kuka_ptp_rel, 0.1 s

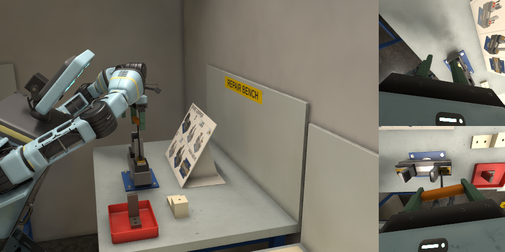R joints 144 -8 -76 59 -73 110 -127, 473 93 1139, -1 1 -100, 36 -93 -1, 89. L joints 151 70 -88 109 -68 115 -81, 410 381 1101, 0 0 -100, 82 -58 0, 46. Torso joints 364. Base. Camera 568 -1381 1546, 7 96 -28, 100 -8 -2

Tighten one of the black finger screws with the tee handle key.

R: PTP_REL {A1 -0.58, A2 -0.03, A3 0.80, A4 0.33, A5 -1.19, A6 0.39, A7 -12.15}
R: GRIP(79.4)
